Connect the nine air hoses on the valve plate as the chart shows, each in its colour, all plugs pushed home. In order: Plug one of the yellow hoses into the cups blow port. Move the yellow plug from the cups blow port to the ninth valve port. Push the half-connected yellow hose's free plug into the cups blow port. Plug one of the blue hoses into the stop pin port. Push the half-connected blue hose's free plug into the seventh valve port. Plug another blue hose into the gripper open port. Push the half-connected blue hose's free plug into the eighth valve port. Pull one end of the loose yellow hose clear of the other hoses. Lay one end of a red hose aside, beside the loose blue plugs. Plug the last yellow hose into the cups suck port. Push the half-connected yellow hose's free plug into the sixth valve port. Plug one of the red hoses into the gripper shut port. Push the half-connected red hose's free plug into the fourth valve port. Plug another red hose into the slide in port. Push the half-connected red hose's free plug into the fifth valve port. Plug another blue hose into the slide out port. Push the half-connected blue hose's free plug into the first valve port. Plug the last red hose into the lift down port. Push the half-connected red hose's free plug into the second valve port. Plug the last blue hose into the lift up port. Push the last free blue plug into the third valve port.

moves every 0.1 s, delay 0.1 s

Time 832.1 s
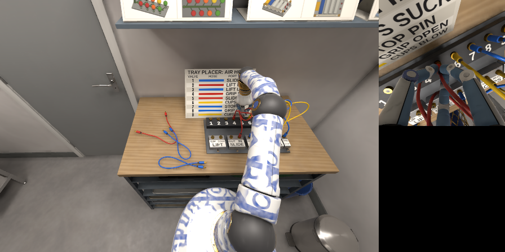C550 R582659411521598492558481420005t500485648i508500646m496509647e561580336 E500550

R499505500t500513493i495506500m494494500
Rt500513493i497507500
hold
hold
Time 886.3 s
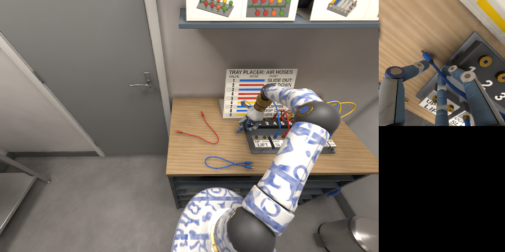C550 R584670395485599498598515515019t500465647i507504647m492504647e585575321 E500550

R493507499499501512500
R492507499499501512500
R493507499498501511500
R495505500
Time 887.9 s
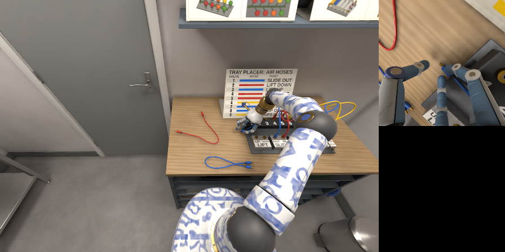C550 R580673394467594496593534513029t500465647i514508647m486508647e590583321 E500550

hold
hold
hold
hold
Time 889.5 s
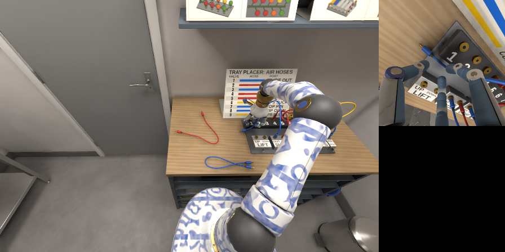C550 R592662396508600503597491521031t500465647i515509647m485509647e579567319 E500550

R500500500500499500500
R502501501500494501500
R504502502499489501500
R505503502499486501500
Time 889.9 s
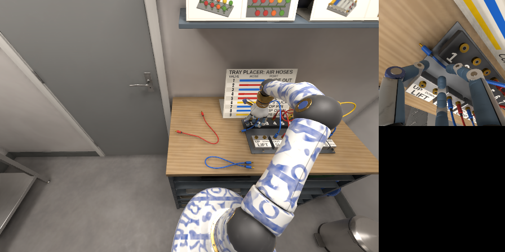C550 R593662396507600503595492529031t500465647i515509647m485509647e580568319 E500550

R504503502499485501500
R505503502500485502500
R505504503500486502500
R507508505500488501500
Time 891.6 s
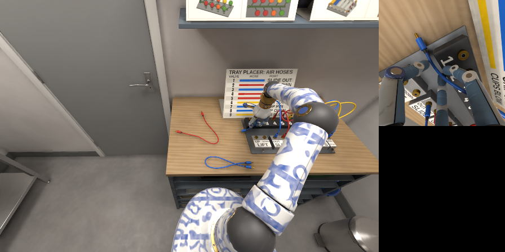C550 R597667399504600503583495556020t500465647i508505647m493505647e584575321 E500550

hold
hold
R493498499497504506500
R486495497493509513500
R483494496492510516500
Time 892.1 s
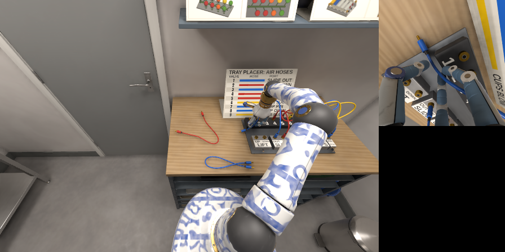C550 R594666398495600499586505551019t500465647i508504647m493504647e585578322 E500550

R483494496492510517500
R482495495493509517500
R482496495494509517500
R481495495494509518500
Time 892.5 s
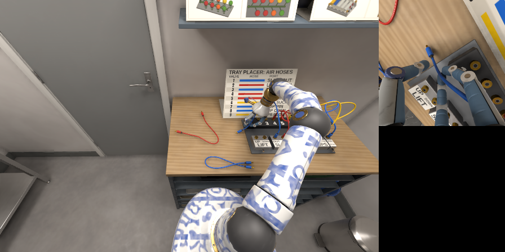C550 R586664396471595492588530537019t500465647i508504647m493504647e587584323 E500550

R482494496493508518500e508520500
R482493496493508518500e509521502
R483493495493507517500
R489496496495504511500
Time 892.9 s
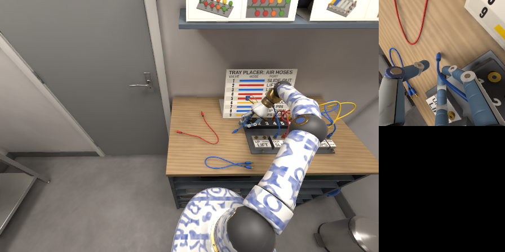C550 R578661394447584488581554523019t500465647i508504647m493504647e591592324 E500550

R495499499498502504500
R499500500
hold
hold
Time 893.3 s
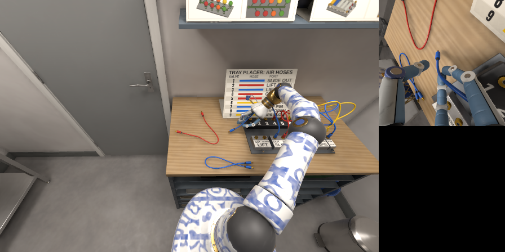C550 R577661394444582487579558521019t500465647i508504647m493504647e591593324 E500550

hold
hold
hold
Rt500504502
hold
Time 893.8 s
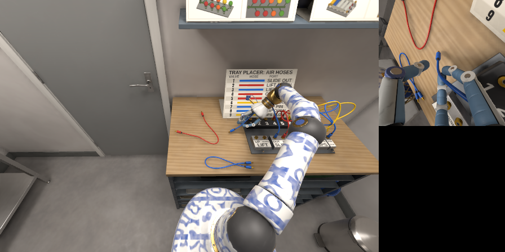C550 R577661394444582487579558521019t500465647i508504647m493504647e591593324 E500550

Rt500505501
Rt500508499
Rt500509499
Rt500508499
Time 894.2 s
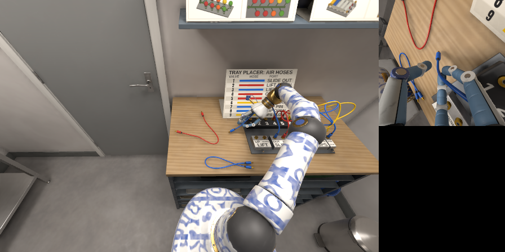C550 R577661394444582487579558521014t500472648i508504647m493504647e591593324 E500550

Rt500508499
Rt500506499
hold
hold
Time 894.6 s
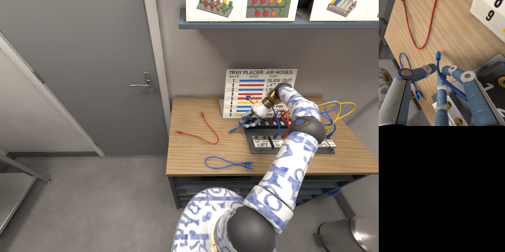C550 R577661394444582487579558521008t500481647i508504647m493504647e591593324 E500550

Rt500501500
hold
Rt500502500
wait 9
R486494495501506505500
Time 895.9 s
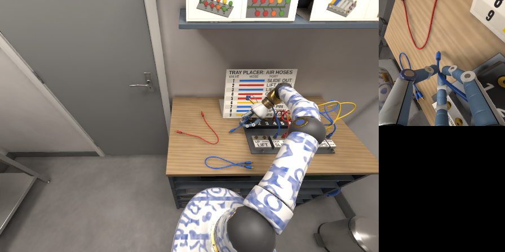C550 R577661394444582487579558521006t500484647i508504647m493504647e591593324 E500550

R472487490501512509500
R467484486501515511500
R467484487500515512500
R467483488500514513500
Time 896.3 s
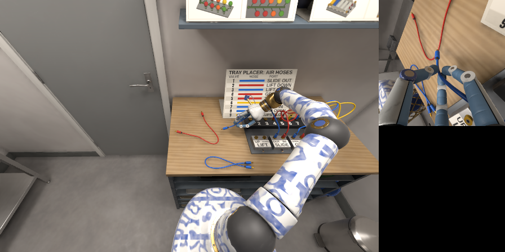C550 R564656390432573500573568507006t500484647i508504647m493504647e597582313 E500550

R467482488499513514500e514488473
R465482486499510515500e514494476
R465482485499507515500e512497479
R465481487500503515500e510501485
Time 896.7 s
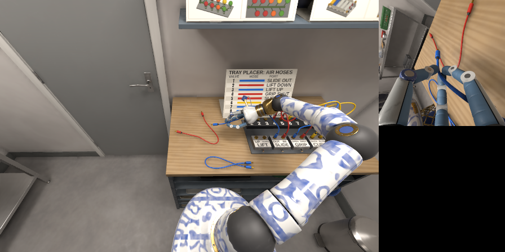C550 R549648384420559510559581496006t500484647i508504647m493504647e602578303 E500550

R465480489501500515500e509506491
R465480491501498515500e508510495
R467482491501497514500
R479488494501498509500
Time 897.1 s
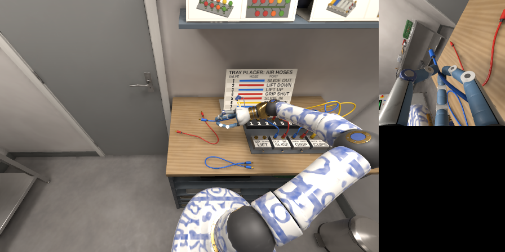C550 R534640380409542509542591498006t500484647i508504647m493505647e605581301 E500550

hold
hold
hold
hold
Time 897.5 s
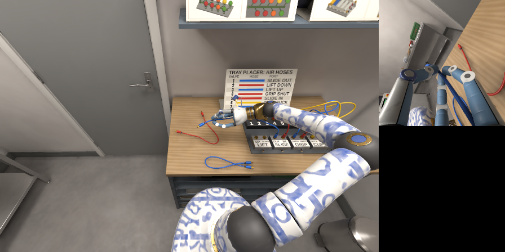C550 R533639379408539509539592499006t500484647i508504647m493505647e606582300 E500550

hold
hold
R498499500
R496499500
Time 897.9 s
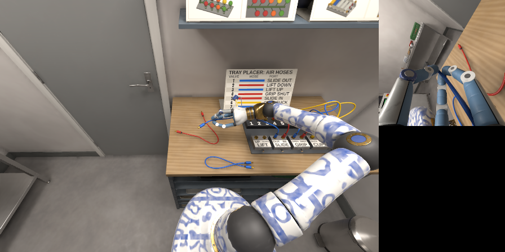C550 R532639380408539509539592499006t500484647i508504647m493505647e606582300 E500550

R495498501
R494498501500500501500
R494498501
R494498500
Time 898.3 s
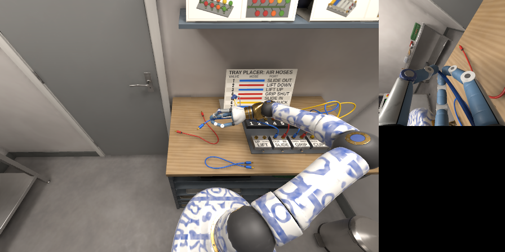C550 R530638380408538508538593499006t500484647i508504647m493504647e605581301 E500550

R501500500
hold
hold
hold
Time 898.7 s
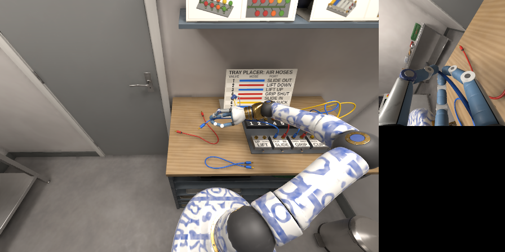C550 R530638380408538509538593499006t500484647i508504647m493504647e605581301 E500550

hold
hold
R498499500
R495498500
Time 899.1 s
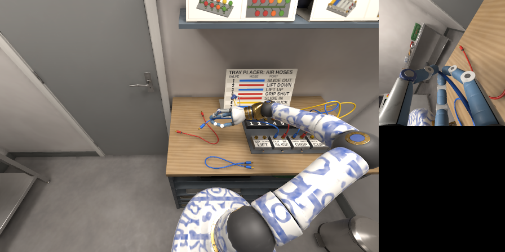C550 R530638380408538509538593499006t500484647i508504647m493504647e605581301 E500550

R493498500
R494498500
R494498500
R494498500
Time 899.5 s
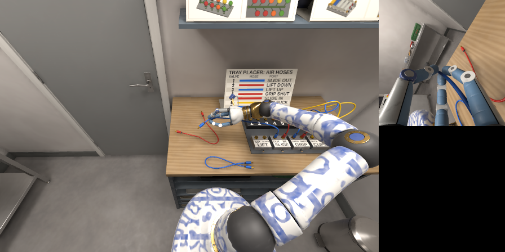C550 R528637380408538509538593499006t500484647i508504647m493504647e604581302 E500550

R494499500
R494499500
R494498500
R494498501
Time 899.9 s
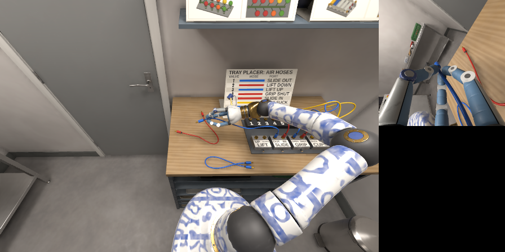C550 R525637380408538508538593499006t500484647i508504647m493504647e604580302 E500550

R494499501
R494499500500500501500
R494498500
R494498500
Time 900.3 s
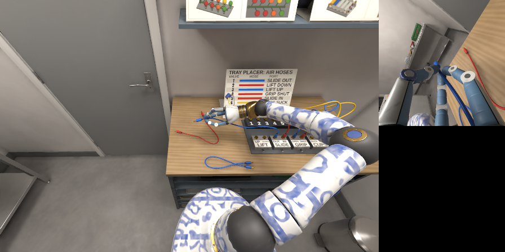C550 R523636380408537508537593499006t500484647i508504647m493504647e603580303 E500550

R493499501
R493499501
R494499500
R494499500m501499499
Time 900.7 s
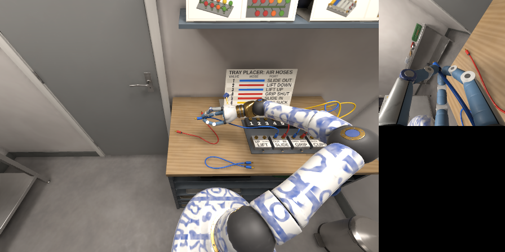C550 R520636381408537508537593499006t500484647i508504647m493504647e602580304 E500550

R494499500
R494499500m500499499
R494499500t500501500
R494498500m500499499
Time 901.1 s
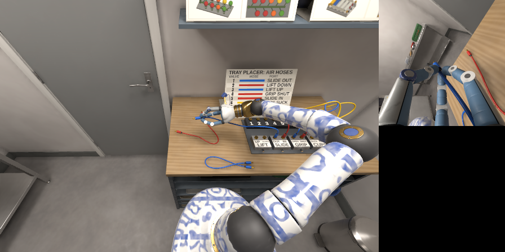C550 R518635381408537508537593499006t500484647i508504647m493504647e602579305 E500550

R494498500t500502500m500498499
R495499500m501498499
R497499500m501497499
Ri499499499m502497499
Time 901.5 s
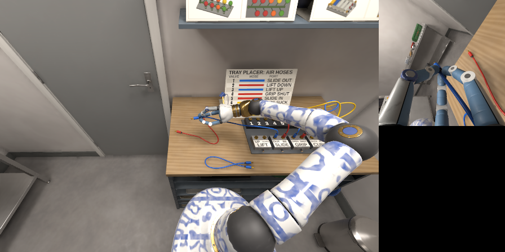C550 R516635381408537508537593499005t500486647i508504647m492505646e601579305 E500550

Rt500500499i498499498m502496499
R499500500t500499499m502496500
Rt500503500i499500499m500499500
Rt500504501
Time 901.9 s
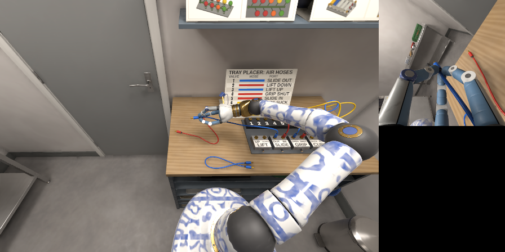C550 R516635381408537508537593499005t500485646i507504646m493504647e601579305 E500550

Ri499500500m501500499
Rt500504501i498498500
Rt500505500i497496500m503496498
Rt500505499i498495500m504494498
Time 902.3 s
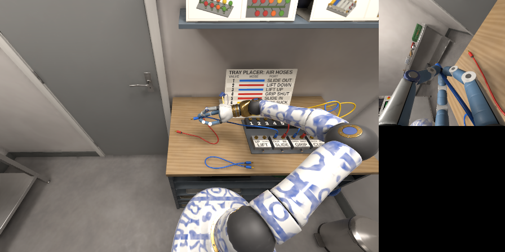C550 R516635381408537508537593499005t500488648i507506648m492506647e601579305 E500550

hold
hold
hold
hold
R516498507499501492500e494487498
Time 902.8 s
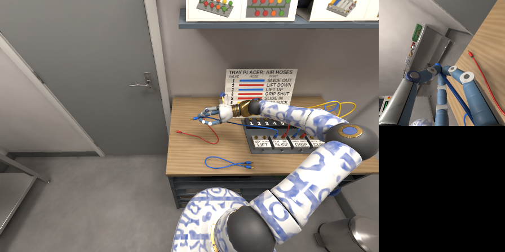C550 R516635381408537508537593499004t500488649i508505648m492505648e601579305 E500550

R533497514497503484500e486473497
R541497517497504481500
R541498517497505481500
R543500517497506481500
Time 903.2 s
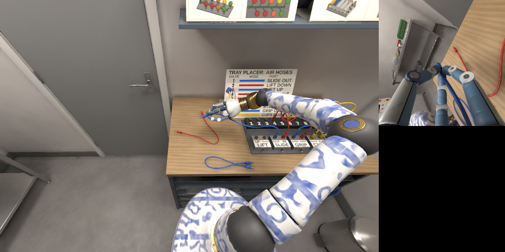C550 R532635387420558511558581493004t500488649i508505649m492505648e595568304 E500550

R543502516496507481500
R543504517495508482500
R542505519495510484500e487493507
R541506519496511485500e488496508
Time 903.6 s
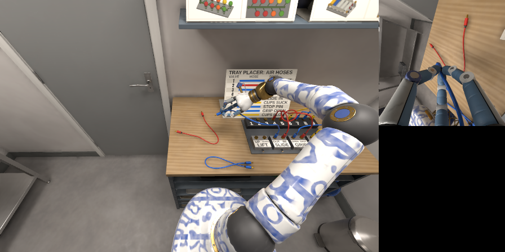C550 R550636394438577515574564480004t500488649i508505649m492505648e588563307 E500550

R540506518496512485500e488497509
R540506517496512485500
R541508517496513486500
R542509516496513487500
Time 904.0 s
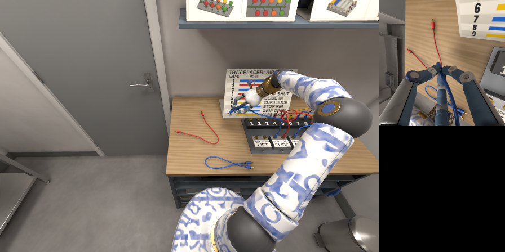C550 R568639401457588519580547463004t500488649i508505649m492505648e584562311 E500550

R542509515496513489500
R542511513496513490500
R540514511496512491500
R534512508497510493500
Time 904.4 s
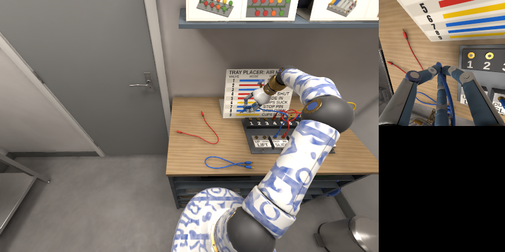C550 R586644406472594519578534447004t500488649i508504648m492504648e582567317 E500550

R525510505498508495500
R514505502
hold
R501500500
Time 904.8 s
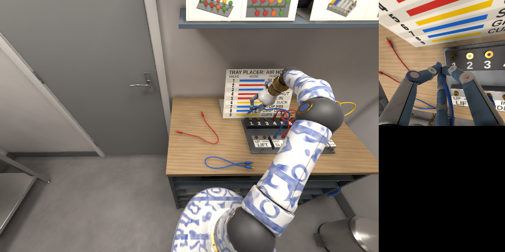C550 R592647408477596519575530441004t500488649i508504648m492504648e582570319 E500550

R500500500500500499500
R500500500499500498500
R501502502496501490500
R501504504493501481500e478496513
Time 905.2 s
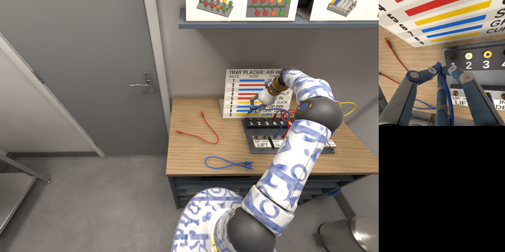C550 R593647408483597517576524440004t500488649i508504649m492504648e580569320 E500550

R500505505492500477500e471497517
R501505505492500476500e468500518
R501503504493501479500
R501502503495501485500
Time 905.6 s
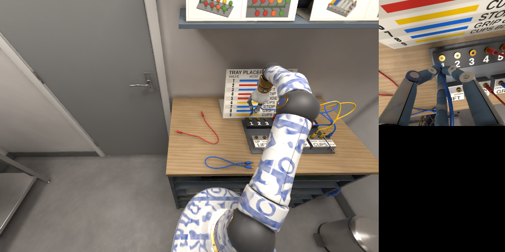C550 R594649409514599506578492438004t500488649i508504649m492504648e569569327 E500550

R500501501498500492500
R500501500499500496500
R500500500
hold
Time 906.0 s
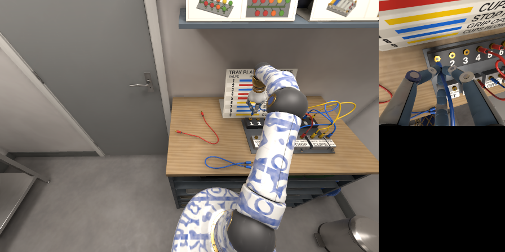C550 R594649410522598504577485438004t500488649i508504648m492504648e565570329 E500550

hold
R501506500
R501512501
R501510501
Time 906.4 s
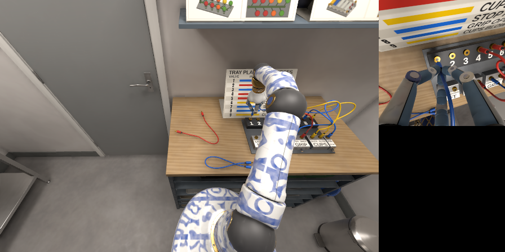C550 R595652410522598503577485438004t500488649i508504648m492504648e566571329 E500550

hold
hold
hold
hold
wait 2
